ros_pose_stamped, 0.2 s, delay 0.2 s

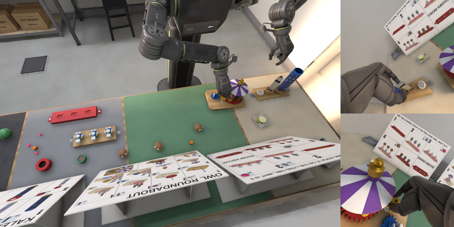R 478 31 76, 1 20 -98, 100 -2 1, 5, tips 13 27 105, 13 51 106, 6 38 55, -8 35 48, -18 35 44. L 423 262 199, -2 7 -100, -96 -27 0, 16, tips 13 -19 104, 12 -59 105, 6 -37 62, -9 -34 55, -18 -33 50. Base. Camera 881 -360 726, -48 14 -87, 23 97 3
right_pose: {position: {x: 0.4780, y: 0.0309, z: 0.0758}, orientation: {x: -0.709, y: -0.698, z: -0.072, w: 0.067}}
right_gripper: {position: 0.0053}
right_thumb: {thumb_x: 0.0132, thumb_y: 0.0266, thumb_z: 0.1046}
right_index: {index_x: 0.0129, index_y: 0.0512, index_z: 0.1057}
right_middle: {middle_x: 0.0058, middle_y: 0.0377, middle_z: 0.0550}
right_ring: {ring_x: -0.0081, ring_y: 0.0351, ring_z: 0.0483}
right_little: {little_x: -0.0182, little_y: 0.0348, little_z: 0.0443}
left_pose: {position: {x: 0.4232, y: 0.2617, z: 0.1992}, orientation: {x: -0.798, y: 0.602, z: 0.027, w: 0.021}}
left_gripper: {position: 0.0160}
left_thumb: {thumb_x: 0.0129, thumb_y: -0.0193, thumb_z: 0.1043}
left_index: {index_x: 0.0125, index_y: -0.0593, index_z: 0.1051}
left_middle: {middle_x: 0.0055, middle_y: -0.0366, middle_z: 0.0625}
left_ring: {ring_x: -0.0086, ring_y: -0.0338, ring_z: 0.0555}
left_little: {little_x: -0.0183, little_y: -0.0327, little_z: 0.0500}
base: {forward: 0.0000, left: 0.0000, turn_left: 0.000}

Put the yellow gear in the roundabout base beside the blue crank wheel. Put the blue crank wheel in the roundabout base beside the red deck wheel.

right_pose: {position: {x: 0.4773, y: 0.0334, z: 0.0750}, orientation: {x: -0.709, y: -0.698, z: -0.073, w: 0.067}}
right_gripper: {position: 0.0000}
right_thumb: {thumb_x: 0.0137, thumb_y: 0.0344, thumb_z: 0.1025}
right_index: {index_x: 0.0140, index_y: 0.0438, index_z: 0.1034}
right_middle: {middle_x: 0.0058, middle_y: 0.0377, middle_z: 0.0551}
right_ring: {ring_x: -0.0082, ring_y: 0.0343, ring_z: 0.0489}
right_little: {little_x: -0.0180, little_y: 0.0349, little_z: 0.0443}
left_pose: {position: {x: 0.4232, y: 0.2615, z: 0.1994}, orientation: {x: -0.798, y: 0.602, z: 0.027, w: 0.021}}
left_gripper: {position: 0.0164}
left_thumb: {thumb_x: 0.0129, thumb_y: -0.0188, thumb_z: 0.1042}
left_index: {index_x: 0.0124, index_y: -0.0589, index_z: 0.1051}
left_middle: {middle_x: 0.0055, middle_y: -0.0367, middle_z: 0.0627}
left_little: {little_x: -0.0181, little_y: -0.0327, little_z: 0.0501}
base: {forward: -0.0001, left: 0.0000, turn_left: 0.000}
